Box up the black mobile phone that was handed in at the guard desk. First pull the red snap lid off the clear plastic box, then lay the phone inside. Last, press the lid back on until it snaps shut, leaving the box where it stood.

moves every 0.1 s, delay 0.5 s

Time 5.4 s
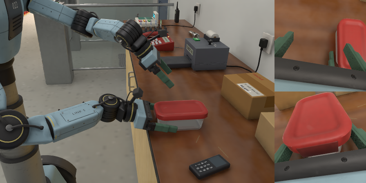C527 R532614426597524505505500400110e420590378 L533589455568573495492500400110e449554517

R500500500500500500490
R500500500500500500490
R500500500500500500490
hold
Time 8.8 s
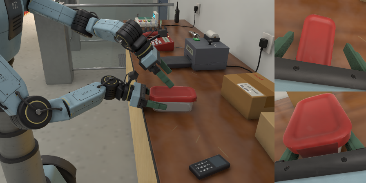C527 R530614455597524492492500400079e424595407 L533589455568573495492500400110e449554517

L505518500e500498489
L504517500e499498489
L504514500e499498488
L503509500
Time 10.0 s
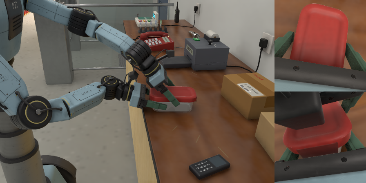C527 R530614455597524492492500400078e424595407 L539608455565575495492500400110e448551506

L500500500500500500490
L500500500500500500490
hold
hold
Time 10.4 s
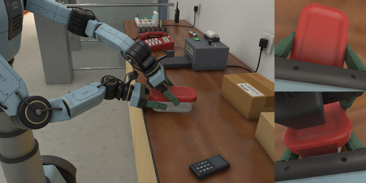C527 R530614455597524492491500400078e424595407 L539608455565576496493500400097e448551506

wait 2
L500497500
L501493500
L501490499
L500487500
L500480501
R499500500500500500532 L500474505
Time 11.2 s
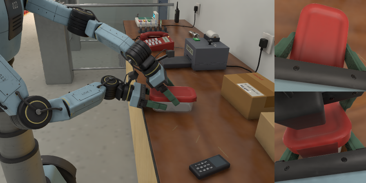C527 R530614455597524492492500400078e424595407 L539608455565576496493501400097e448551505

L500478520
R499500500 L500488537
R494498501 L501496548499500500500
R487495501 L501501550
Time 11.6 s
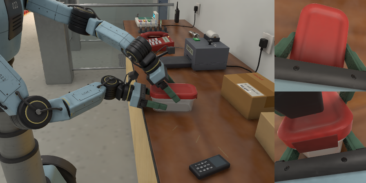C527 R530614455597524492492500400078e424595407 L539604455566575496493501400097e449549507

R476487501 L500503549
R470478500 L499503548
R480466496500498498500 L499503545
R494459490500496495500 L500503539
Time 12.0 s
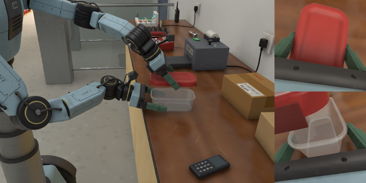C527 R530614455597524492492500400110e424595407 L539595464566575496493501400097e452546520

R505470481501492491500 L501502527
R511486474501489488500 L500501516
R512495470500487487500 L500500507
R512497469500485488500
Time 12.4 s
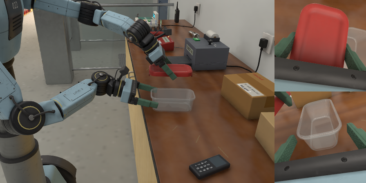C527 R520609456597524492492500400110e419597403 L540595486566575495493500400097e451548541

R513498467499483491500
R513499464497483493500 L500500500
R513500462496483496500
R514501461495482499500
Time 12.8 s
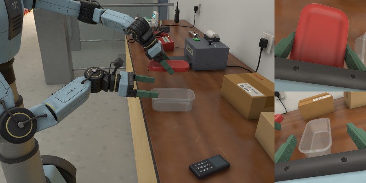C527 R521596448599512503503501400110e418595390 L540596499565575495493500400097e449548551

R515503459493484504500
R514507457491486509500
R515504456491489511500
R514505457490492514500
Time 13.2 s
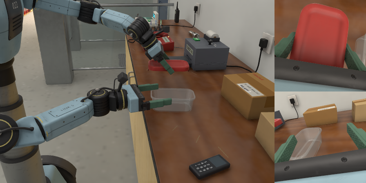C527 R526595433596498527527496404110e415589372 L540596499565575495493500400097e449548551

R514505458490496515500
R513506460491500516465
R512506462492503517500
R511504463492506517500
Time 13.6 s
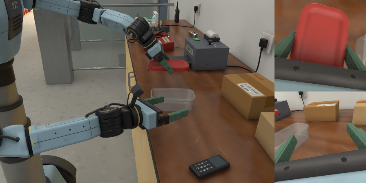C527 R532596415587508550550489414110e413585365 L540596499565575495493500400097e449548551

R510504465493508516500
R510504467494509515500
R509503471495509514500
R508502475496509512500
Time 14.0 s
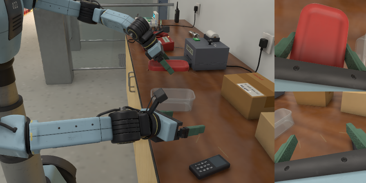C527 R537598396578533553558491419100e421570354 L540596499565575495493500400097e449548551

R505502482497507509500
R503501489498504505500
R501500495499502502500
hold
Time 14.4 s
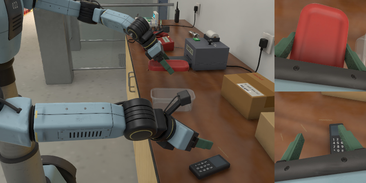C527 R541600380572556540550497414075e428558351 L540596499565575495493500400097e449548551

R500500500
hold
R500501500
R500505500
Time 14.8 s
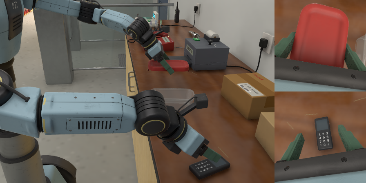C527 R543601372567567530541500409075e432554352 L540596499565575495493500400097e449548551

R499511501500501500500
R499519501
R498525501500501500500
R499525500
R499521499
